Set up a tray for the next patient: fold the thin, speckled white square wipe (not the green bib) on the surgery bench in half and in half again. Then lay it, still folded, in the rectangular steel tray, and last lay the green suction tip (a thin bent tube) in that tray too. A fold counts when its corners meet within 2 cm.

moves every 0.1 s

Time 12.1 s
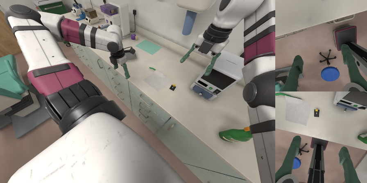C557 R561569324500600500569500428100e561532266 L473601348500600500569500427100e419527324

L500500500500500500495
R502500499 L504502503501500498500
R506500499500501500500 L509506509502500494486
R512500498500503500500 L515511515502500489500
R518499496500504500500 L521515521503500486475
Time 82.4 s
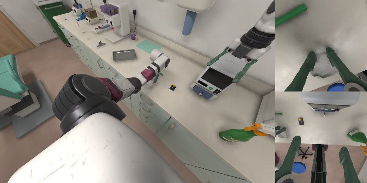C557 R588569316500600500553500415100e576532260 L529640365503600495555494416027e492594318

hold
hold
hold
L500503499500500500504
L500502499500500500508
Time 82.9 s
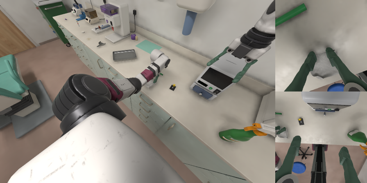C557 R588569316500600500553500415100e576532260 L529640365503600496555495416027e492594318

L501502499
L501502498500500500510
L501503498
L501503499500500500504
L501503498
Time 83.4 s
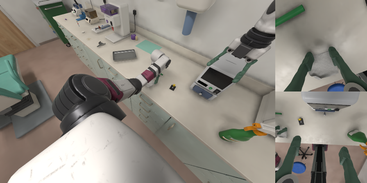C557 R588569316500600500553500415100e576532260 L530639364503600497555496416041e492595317

hold
L501503499
L501503498
hold
L500503499
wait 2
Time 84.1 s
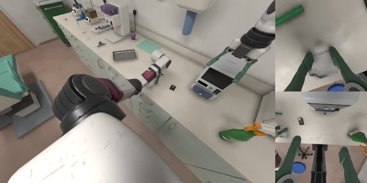C557 R588569316500600500553500415100e576532260 L530639364503600497554496416042e493595317

L500496500500501499500
L500490500500502498496
L501488502502505496500
L502490503503507494495
L501493503502506495500
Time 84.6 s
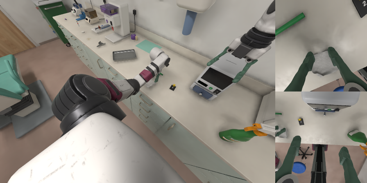C557 R588569316500600500553500415100e575532260 L530635364508600499548496412037e490596317

L501495502502504496500
L501498501501502498500
hold
hold
hold
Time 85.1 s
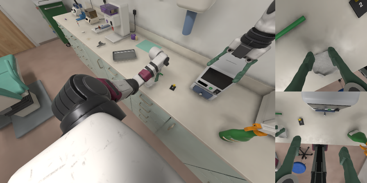C557 R588569316500600500553500415100e575532260 L531634365511599500545495411037e488596317

L499505500
L498510500
L499511499
L500509500
L500508500
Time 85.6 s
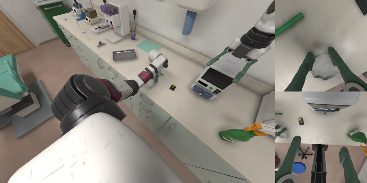C557 R588569316500600500553500415100e576532260 L530639365511599500545495411037e488597316

L500506500
L500503500
hold
hold
hold
L500503499500499500504
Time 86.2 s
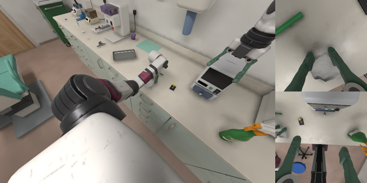C557 R588569316500600500553500415100e576532260 L530640365511599501545496411037e489597316

L501503499500498500508
L501503499499497500500
L501503498499497500511
L501503498500498500500
L501503499500498500507
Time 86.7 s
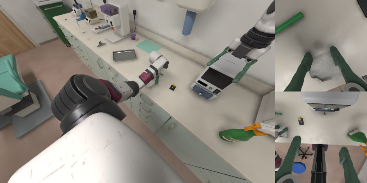C557 R588569316500600500553500415100e576532261 L531639365511599502548497413048e489598316

L501503499499498500500
L501503499499498500500
L501503499
hold
hold
L501495499
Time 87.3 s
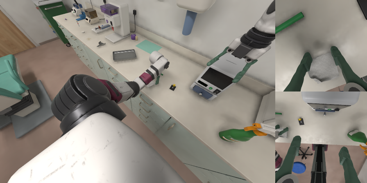C557 R588569316500600500553500415100e576532260 L532639364511599503551497414052e490598315

L500488499
L500484501500499500500
L500484500
L500490499
hold
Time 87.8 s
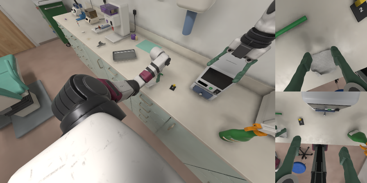C557 R588569316500600500553500415100e576532260 L532633364511599503552497414051e490597316

hold
hold
L499500500502504500500
L498499499505508501497
L497498498507511503500
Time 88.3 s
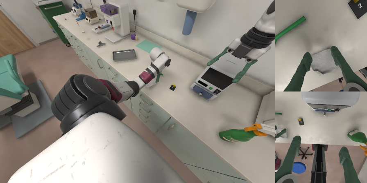C557 R588569316500600500553500415100e576532260 L531632363510599507544502410051e489598315

L497497497508514505500
L496497498508515507500
L496498498507515509500
L496498498507515510500
L496498498507515509500
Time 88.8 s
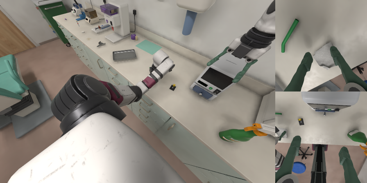C557 R588569316500600500553500415100e575532260 L529631362499598520515520403048e493600309

L496498497506515510500
L496497497506514511496
L496497498506514511500
L496498498505514511495
L496498498505514512500
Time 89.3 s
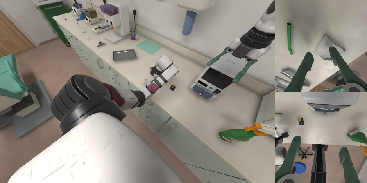C557 R588569316500600500553500415100e576532260 L526630361486594532483530406043e497602303

L496497498504514512500
L496497498504513512500
L496498498503513513500
L496498498503513513500
L496497497502513513497
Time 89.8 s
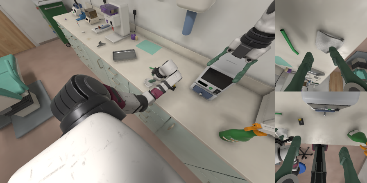C557 R588569316500600500553500415100e576532260 L524628360474586543452528417043e500603297

L496497497502513513500
L496497498502513513496
L496498498501513513500
L497498498500514513497
L497498498499513513500
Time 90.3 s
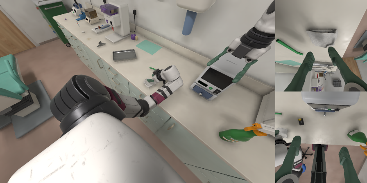C557 R588569316500600500553500415100e576532260 L522627359466578553427513433038e501605291

L497497498499512513500
L497498499498509511500
L498499499497505507500
L499499499498502503500
L500500500
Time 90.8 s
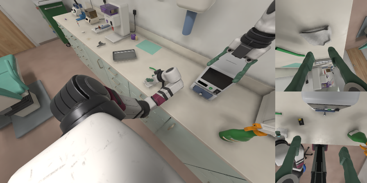C557 R588569316500600500553500415100e576532260 L521626358461575554418500442038e502605290

hold
hold
L500510500
L499520500
L499524500
L499523500
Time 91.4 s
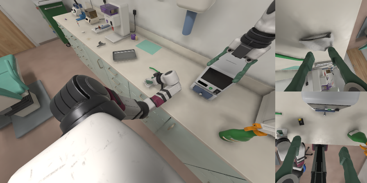C557 R588569316500600500553500415100e576532260 L521633359461575554419500442038e501606289

L500518499
L500512499
hold
hold
hold
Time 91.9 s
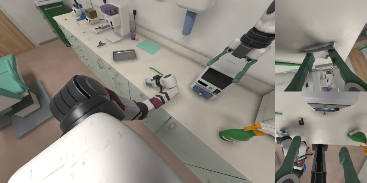C557 R588569316500600500553500415100e576532261 L521638359461574555419500442038e500607288

hold
L500497500
L500491500
L500483501500499499500
L500479502500496498500
